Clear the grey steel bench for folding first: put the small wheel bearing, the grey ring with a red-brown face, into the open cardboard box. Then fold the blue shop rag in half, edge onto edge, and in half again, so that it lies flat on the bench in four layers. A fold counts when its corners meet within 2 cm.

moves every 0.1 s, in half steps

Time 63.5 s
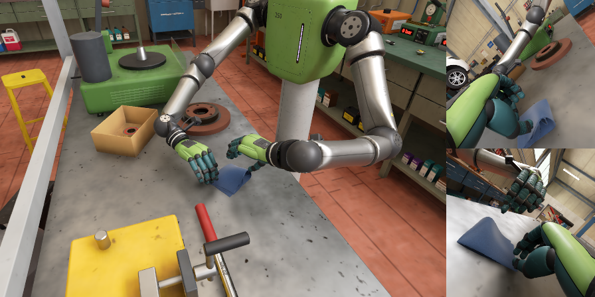C536 R489639404540581457555441441003t515538624i521556626m504556625r488557622l472559610e478596514 L513624407468588535558547434042t515482625i521425625m504425626r487424622l472423609e610615411

L487510524500522500500
L484514524500524500500
L487518519500522500500
L491522511502520499500
L494526502502516499500
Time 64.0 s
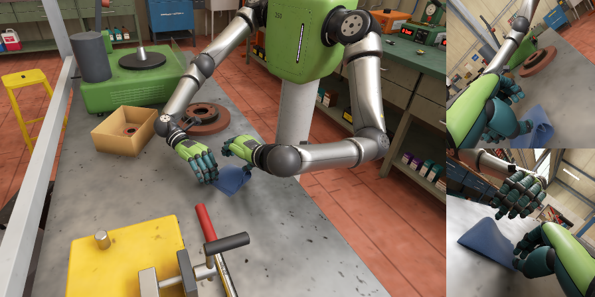C536 R489639404540581457555441441003t515538624i521556626m504556625r488557622l472559610e478596514 L510629412476588541544548424042t515482625i521425625m504425626r487424622l472423609e601615411

L496524498500510500500
L497522497
L496520495
L498520494499500498500
L499520496
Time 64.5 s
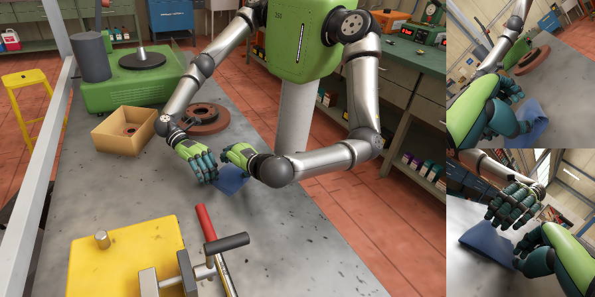C536 R489639404540581457555441441003t515538624i521556626m504556625r488557622l472559610e478596514 L510634411478588542541547422041t515481625i521425625m504425626r487424622l472423609e598616411

L497518497
L499516498t501502500
L500512500t501504500
Lt501505500
Lt501506500
Lt502507501
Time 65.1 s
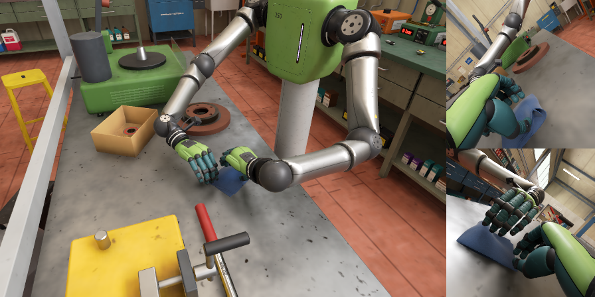C536 R489639404540581457555441441003t515538624i521556626m504556625r488557622l472559610e478596514 L509637411478588542541547421039t514479624i521425625m504425626r487424622l472423609e597616411

hold
Lt502507501
Rt499496502 L500502500t502507501
L500498500t502507501
L500482503495496497500t502507501
Rt500495501 L498466504488490495500
L499460508481486490500t501502500
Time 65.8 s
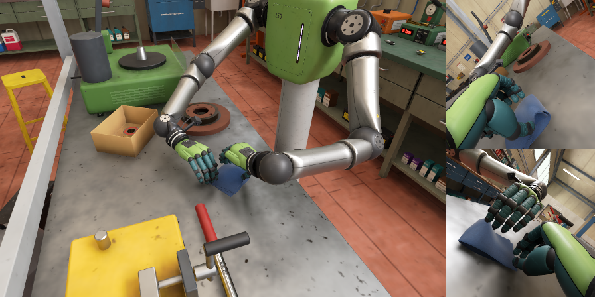C536 R489639404540581457555441441003t515539625i521556626m504556625r488557622l472559610e478596514 L509633411479591537544542421046t516486625i521425625m504425626r487424622l472423609e599615411

L502462514477482485500t499497500e527480482
L505474519476480484500t499495500
L508492522477480482500
L509502524476478481500
Rt499495500 L508506522477480482500
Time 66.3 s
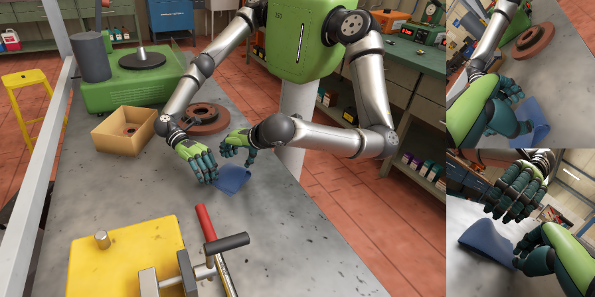C536 R489639404540581457555441441003t515538625i521556626m504556625r488557622l472559610e478596514 L511629416490599513563516424042t516482625i521425625m504425626r487424622l472423609e605611407

Rt499494500 L503516513483484486500
L497530503488488489500
L493536495493492495500
L492534494
L495530494499500498500
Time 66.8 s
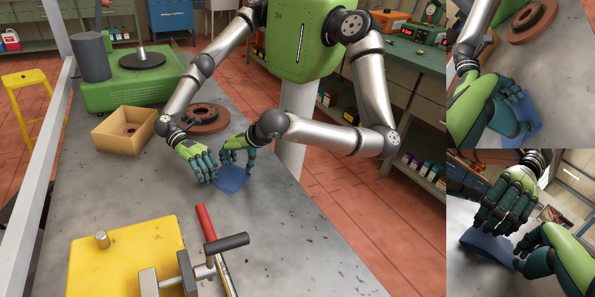C536 R489639404540581457555441441004t515537624i521556626m504556625r488557622l472559610e478596514 L511636416498600502571503430042t516482625i521425625m504425626r487424622l472423609e606612408

Rt500496502 L495526494
L495522497t499500499
L497518497
Rt500496501 L500514497
L500512497m500498501
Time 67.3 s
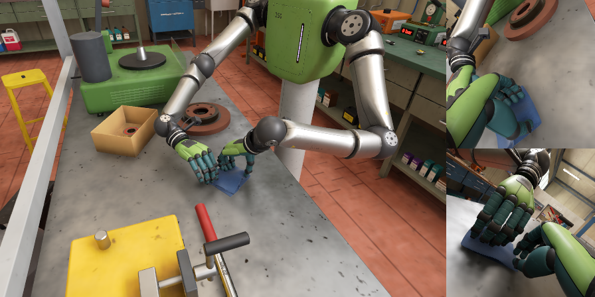C536 R489639404540581457555441441003t515538624i521556626m504556625r488557622l472559610e478596514 L510640415497600502571503430041t515482624i521425625m504426624r487424622l472423609e606613408

R500500500 L500508497t499500500
R500496500 L500504497m500497501
R497490500 L503492495504502502500m500497502
R496480501503498503500t501498501 L509478489509502508500
R494468502507498505500t501501500 L514464486513502512500
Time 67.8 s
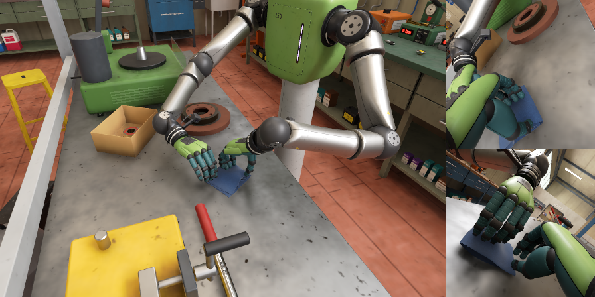C536 R489636405539582459557443441007t515534625i521556626m504556625r488557622l472559610e477595515 L511636414493600507570509429043t515482624i521425625m504423626r487424622l472423609e607612408

R493456504508496506500t500503500 L513450484514504514500m500501499
R490454503508496509500t500503499 L513450484514504514500
R491458502506496508500 L511456485513502512500
R496472501505498503500 L508472491509502508500
hold
